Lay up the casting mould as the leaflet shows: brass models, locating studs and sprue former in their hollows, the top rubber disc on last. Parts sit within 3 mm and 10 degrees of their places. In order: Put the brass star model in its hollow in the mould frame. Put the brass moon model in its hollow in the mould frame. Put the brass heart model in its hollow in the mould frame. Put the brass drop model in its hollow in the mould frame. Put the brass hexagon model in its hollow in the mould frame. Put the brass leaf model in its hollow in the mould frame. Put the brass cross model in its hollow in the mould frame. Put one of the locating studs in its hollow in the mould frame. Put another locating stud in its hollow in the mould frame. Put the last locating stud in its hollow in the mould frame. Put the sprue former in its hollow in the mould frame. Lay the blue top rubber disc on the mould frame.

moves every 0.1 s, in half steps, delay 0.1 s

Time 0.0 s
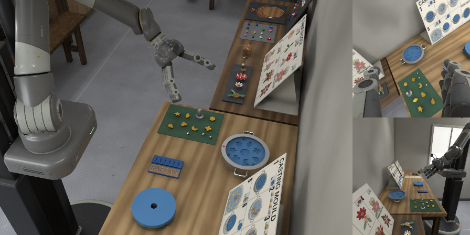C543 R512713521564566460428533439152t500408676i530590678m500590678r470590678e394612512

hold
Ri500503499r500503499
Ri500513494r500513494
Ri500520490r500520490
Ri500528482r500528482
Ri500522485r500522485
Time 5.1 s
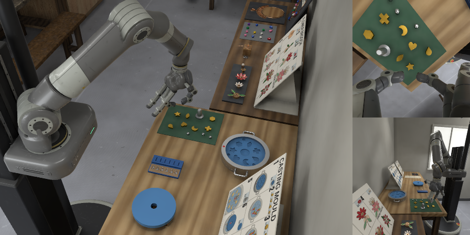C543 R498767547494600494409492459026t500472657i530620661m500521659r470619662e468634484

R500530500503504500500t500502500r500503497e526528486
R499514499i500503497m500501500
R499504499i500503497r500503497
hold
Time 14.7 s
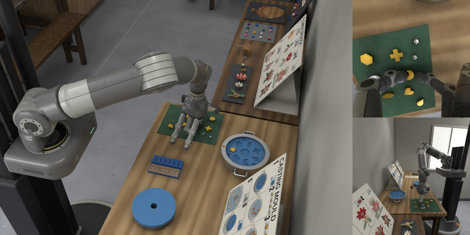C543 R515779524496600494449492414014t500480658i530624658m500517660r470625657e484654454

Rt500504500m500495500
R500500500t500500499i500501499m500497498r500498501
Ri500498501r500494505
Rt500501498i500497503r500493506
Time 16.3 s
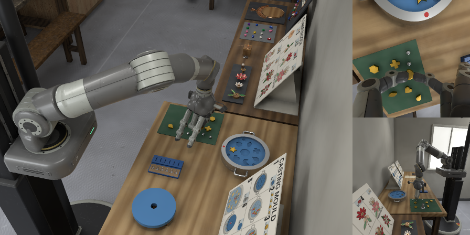C543 R523769516495600494437492423009t500482658i530617663m500514660r470611667e482649448

R581486414500544500500
R582490415500544500500
R584494414500544500500e509534461
R581500414500544500500e514552454
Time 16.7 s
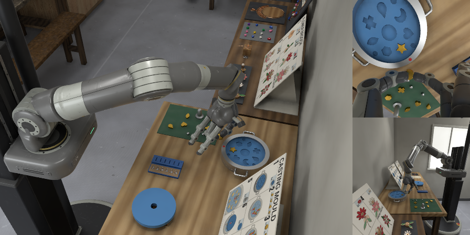C543 R541766497493600496415492448009t500482658i530617663m500514660r470611667e482650441

R578506414499542499500e513558459
R566510430499536499500e513560468
R549514447499528499500e512548480
R527522471499516499500
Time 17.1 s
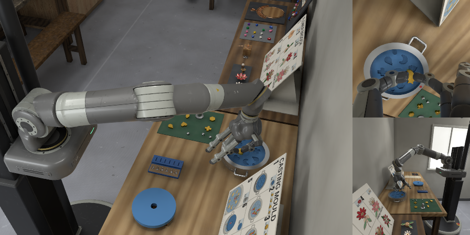C543 R557766480492600498403491477009t500482658i530617663m500514660r470611667e485663432

R512524489
R503514500
hold
hold
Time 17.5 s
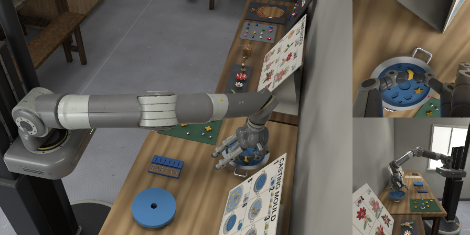C543 R561771475492600499402492484009t500482658i530617663m500514660r470611667e486668431

R500508500
R500516500500498500500
R500516500
R500510500
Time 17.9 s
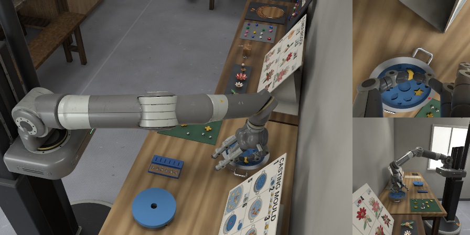C543 R561772476492600499402492483009t500482658i530617663m500514660r470611667e486669432

R499508501
R499506501
R500504500t500502499i500499501m500498500r500499501
hold
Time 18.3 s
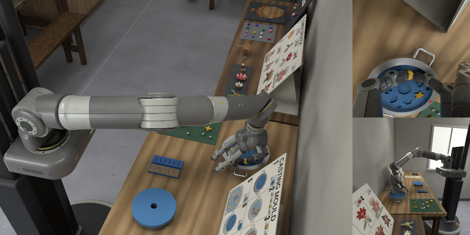C543 R561774476492600498402492483009t500482658i530617663m500514660r470611667e486670432

hold
Rt500501500m500499500
Rt500499500i500501500m500500499r500501499
Rt500498500m500501499
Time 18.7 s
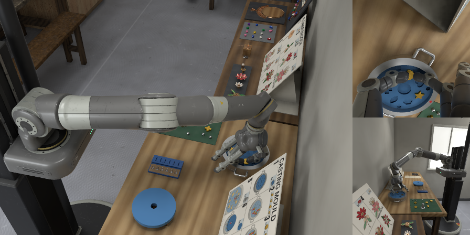C543 R561774476492600498402492483009t500482657i530617664m500514660r470611668e486670432

Rt500497500m500503499
Rm500503500
hold
Rt500497501
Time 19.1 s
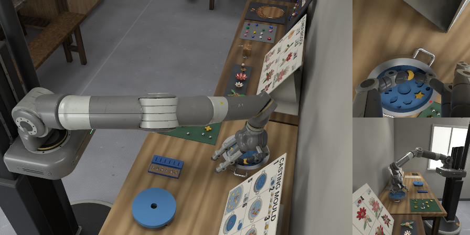C543 R561774476492600498402492483013t500480657i530614666m500517660r470612667e486670432

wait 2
R499488501
R494474506t500494501i500504497m500505500r500501499
R477470522i500506495m500506501r500507495
R457476542501498499500t500497500m500505500r500510493
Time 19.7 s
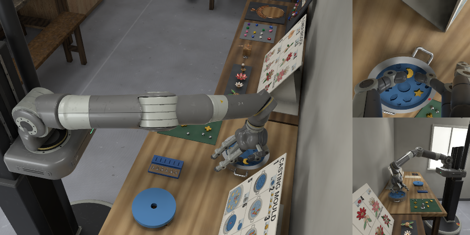C543 R561772476492600499402492483017t500478658i530615666m500518660r470612667e486668431

R438482563i500505495m500503500r500510493
R422486575i500505496r500506495
R416490581499498499500i500508493r500503497e488460517
R415494582r500503497
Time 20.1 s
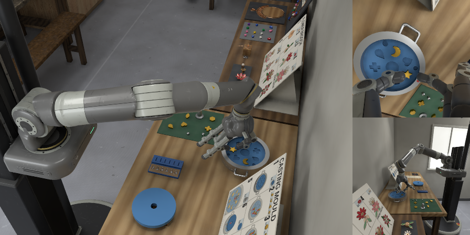C543 R548768489493600499402493482025t500474657i530617663m500523660r470622659e483658432

R416498583i500505496r500504496
R418500582501498499500
R418502582r500505496
R416504581r500503497
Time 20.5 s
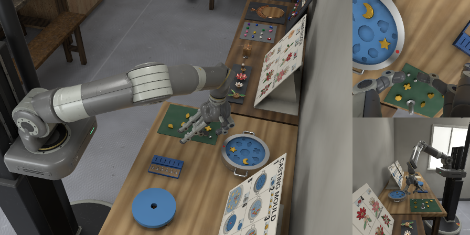C543 R530767507495600498402495481025t500474657i530624658m500523660r470621660e481650439

R418508582r500504496e501488544
R419512578501498499500r500501499e501492547
R432514565e499494542
R448516550
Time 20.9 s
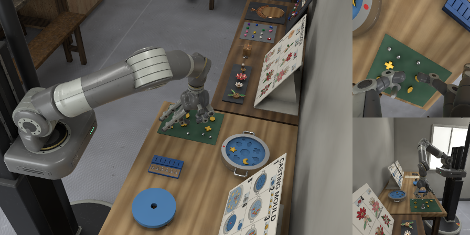C543 R511769525496600499402496480025t500474657i530624657m500523660r470625657e481646450

R471520528
R490524510
R499516501
R500504500
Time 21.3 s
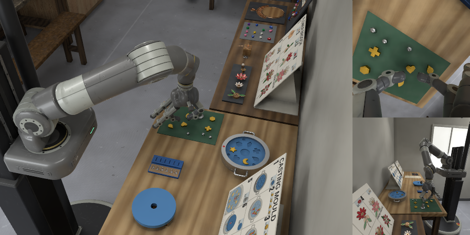C543 R504773532496600499402496480025t500475657i530624657m500523660r470625657e481647456

hold
hold
R500512500
R500524500
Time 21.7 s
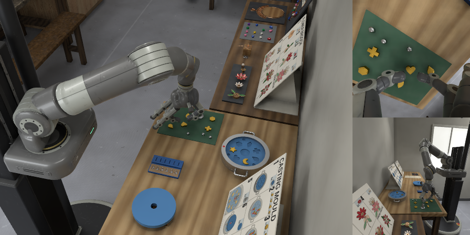C543 R504774532496600499402496480025t500474657i530624657m500523660r470625657e481647456

R500526500500502500500
R500518500
R499510499
hold
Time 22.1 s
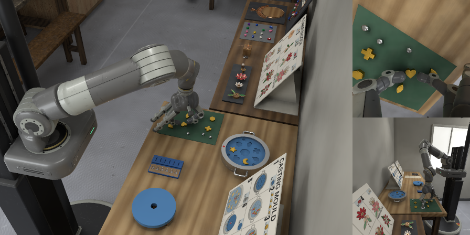C543 R504779532496600499402496481025t500474657i530624657m500523660r470625657e483650457

hold
Rt500504500m500496500
Rt500505500m500495500
hold
Rt500504500m500495500
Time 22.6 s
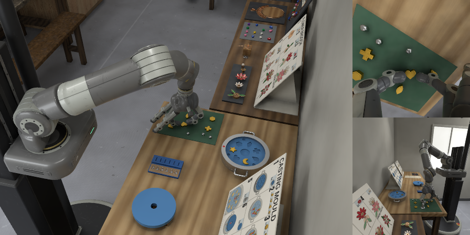C543 R504779532496600499402496481020t500477658i530624657m500521660r470625657e483650457

Rt500499500m500499500
R500500500t500500499i500497503m500497498r500496504
Ri500494505r500494505
Rt500502499i500494505m500496499r500493506
Rm500497499r500495504
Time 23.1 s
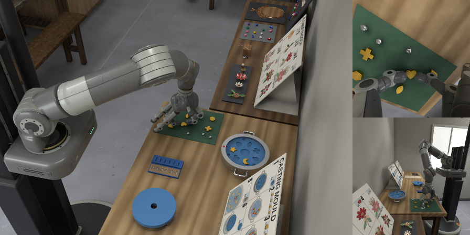C543 R504779532496600499402496481018t500477658i530622659m500519660r470622659e483650457

Ri500495504r500494504
Ri500494504
R500498500r500495503
R501484499i500496502r500496503
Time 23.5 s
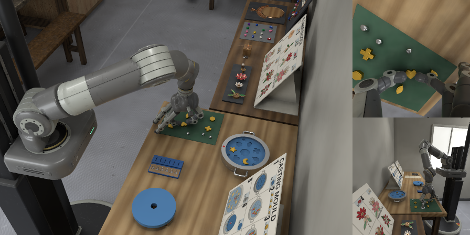C543 R504779532496600499402496481018t500477658i530616664m500519660r470614665e483650457

R504470496500496500500i500497502
R516462482500480500500
R530462468500464500500
R546468453500448500500e504514441
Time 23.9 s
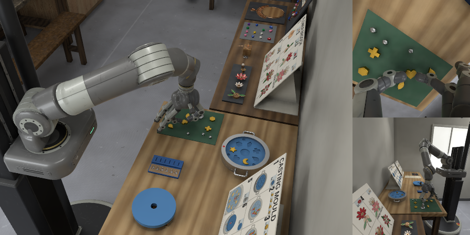C543 R506774530497600499403496474018t500477658i530611667m500519660r470611668e482648455

R558474442500436500500
R562480437501430501500
R561486436500428500500
R561490436500428500500e504538441
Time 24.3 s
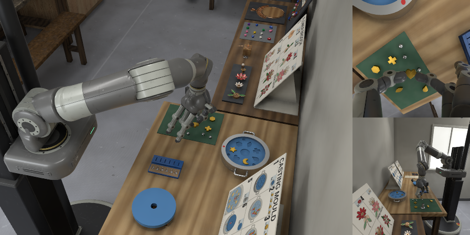C543 R517767518497600498425497434018t500477658i530610668m500519660r470610668e482652441

R562492437500428500500e504544443
R563494436500430500500e502544448
R562496435499430499500e499544450
R561498436499428499500e498546455
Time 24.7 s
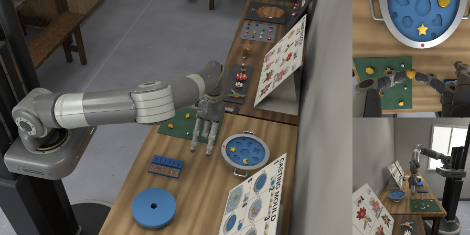C543 R531765504498600497471497404018t500477658i530610668m500519660r470610668e483661428

R561500436500428500500
R562504437500430500500
R561506439501432499500
R550510446500440497500e499550473
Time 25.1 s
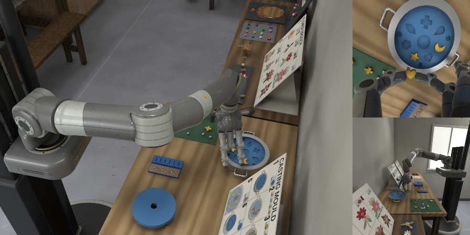C543 R545765490500600497526497403018t500477658i530610668m500519660r470610668e483671420

R538514458499454499500
R522520476499474499500
R510522493500490497500
R500514500
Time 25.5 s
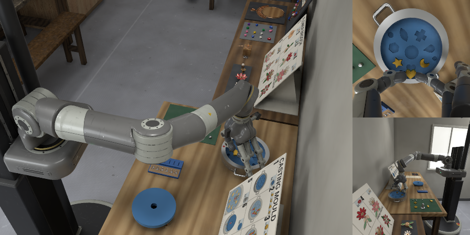C543 R554769481501600497558497418018t500477658i530610668m500519660r470610668e483680416

R499504501500500500500
hold
hold
R500508500
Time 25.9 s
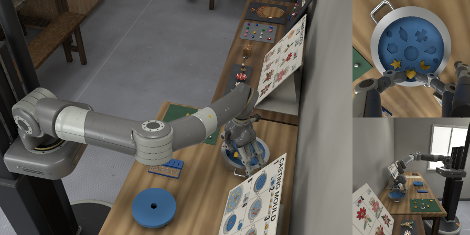C543 R554771481502600497559497419018t500477658i530610668m500519660r470610668e483682416

R500514500
R500516503
R499512501
R500508500
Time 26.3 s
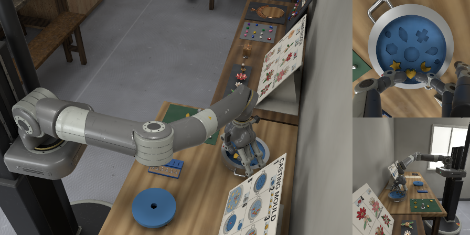C543 R554773481502600497559497419018t500477658i530610668m500519660r470610668e483683416

R501506499
hold
hold
Rt500501499m500498499
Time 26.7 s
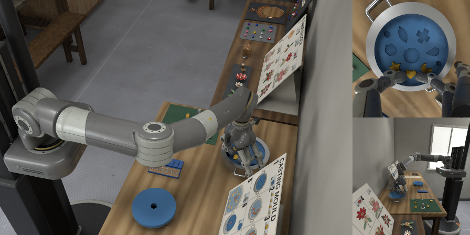C543 R554774481502600497559497419018t500477658i530610668m500519660r470610668e483684416

Rt500501500m500499500
Rt500499500m500501500
Rt500498500m500502500
Rt500497500m500503500
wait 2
Rt500497500
hold
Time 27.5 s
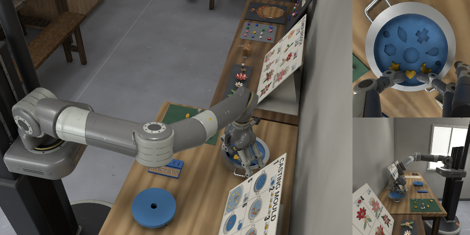C543 R554774481502600497559497419023t500475657i530610668m500522660r470610668e483684416

Rt500497501
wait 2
R494486503500502500500t500497501
R489472508500506500500t500499501i500514489r500514489
R471470522499520499500t500503500i500512491m500497499r500512491
R450478537499534499500t500504499i500505496r500505496e496464501
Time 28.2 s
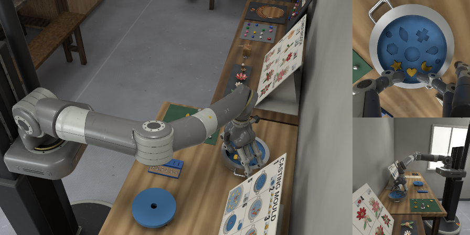C543 R553771482502600498557497418025t500473658i530612666m500522660r470612667e483681416

R430484554500550500500t500502500i500505496m500499500r500505496
R417486564501560501500t500502499i500500501m500498499r500499500
R411490569500564503500t500500499i500504497m500499500r500504496e498440530
R410494568499566501500t500501499i500497502m500498499r500498502e501446538
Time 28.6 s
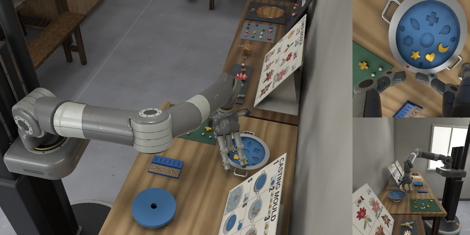C543 R538768493501600497524497403020t500476658i530622659m500520660r470622659e482670418

R408498569499566501500t500501501i500503498m500501501r500504497
R408500569501564501500
R410502570501564501500e498452552
R410504568501564501500e499460559
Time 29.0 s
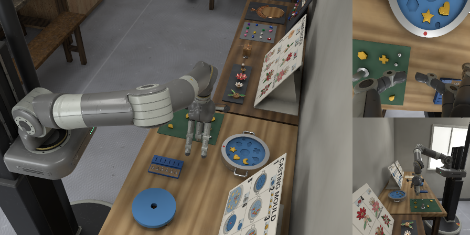C543 R518767508500600496474497404018t500477658i530623658m500519660r470624658e482658428

R408508569501564501500e497460566
R411510566501564501500e494460572
R425512555499554501500e496472565
R444516543499540501500
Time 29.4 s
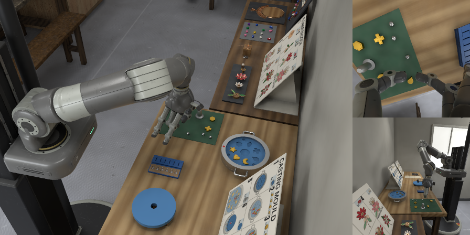C543 R498769523498600498431497428019t500478658i530624657m500520660r470623658e481648442

R467522526501524501500
R486524511
R496514501501502501500
R500504500
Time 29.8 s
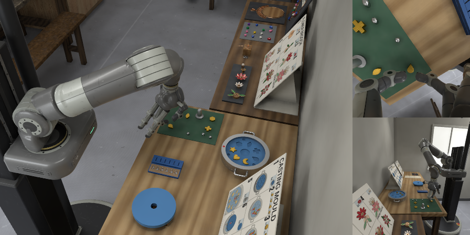C543 R490773529497600498418496444019t500478658i530624657m500520660r470623658e481647451

hold
hold
R500512500500498500500
R500524500500496500500
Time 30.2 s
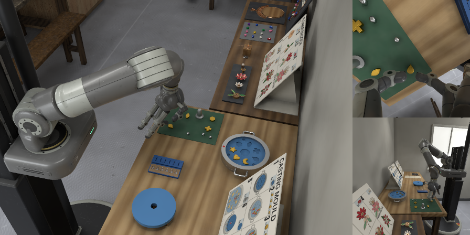C543 R490774529497600498417496444019t500478658i530624657m500520660r470623658e481647451

R500526500500496500500
R500520500
hold
R500502500
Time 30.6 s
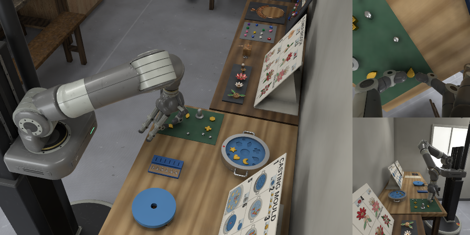C543 R490779529497600498419496442019t500478658i530624657m500520660r470623658e483651452

hold
Rt500505500m500495500
hold
Rt500505500m500495500
Rt500501500m500499500
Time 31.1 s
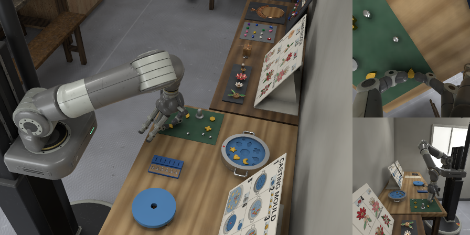C543 R490779529497600498419496442012t500481658i530624657m500517660r470623658e483651452

Rt500500498i500498502m500497498r500500499
Ri500493506r500497502
Rt500502498m500496498r500496503
Rt500502499i500493506r500498502
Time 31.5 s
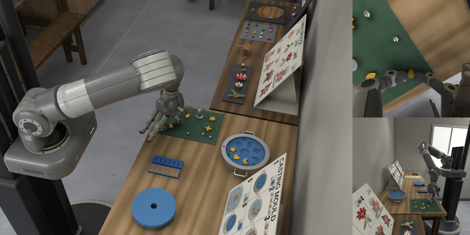C543 R490779529497600498419496442012t500480657i530621660m500516660r470618663e483651452

Ri500494505m500497499
Rr500502498
Ri500498501r500501499
R500492500
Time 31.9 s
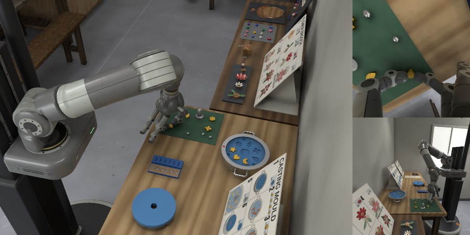C543 R490779529497600498419496442012t500480658i530614666m500516660r470616665e483651452

R501478499500498500500
R510468493500488500500i500497502
R526466483500470500500e498500466
R544470474500450500500e504516455
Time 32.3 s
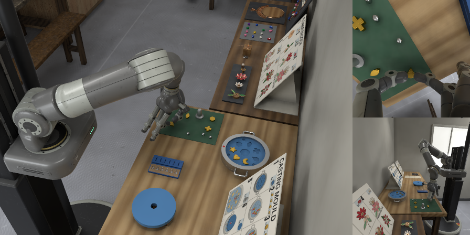C543 R492774528497600498423496436012t500480658i530613666m500516660r470614666e482649450

R557476464500434500500e507528446
R564480463500426500500e508536445
R566484462500424500500e507540449
R566488462500422500500e505542451
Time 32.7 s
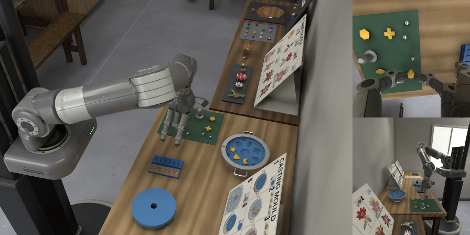C543 R505769521499600497464497407012t500480658i530611668m500516660r470614666e483654439

R564490460500422500500e505544456
R564492460500424500500e504544458
R564494460500424497500e502548459
R566494462500424497500e501548463
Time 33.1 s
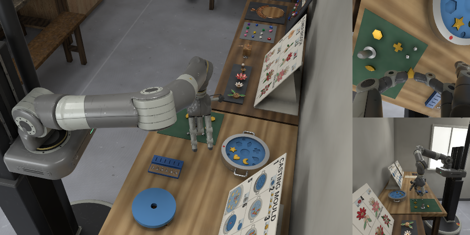C543 R519767512500600497523497403012t500480658i530611668m500516660r470614666e484664429

R567494460500424500500e501548469
R566496459500422500500e499550470
R564498460500422500500e499550476
R563498462499424499500e499548482
